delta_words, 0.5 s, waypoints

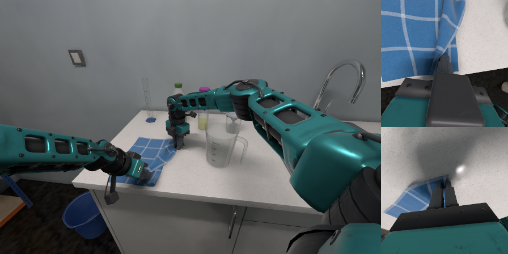R -56 426 558, -1 100 0, 78 1 -62, 11. L -155 419 379, 32 83 45, 92 -17 -35, 0. Camera 439, 0 51 86, 100 0 0

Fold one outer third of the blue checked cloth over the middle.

R left 3 up 7 away 3 tipaway 1 ccw 2 tipright 1 close 5 L down 5 tipaway 0
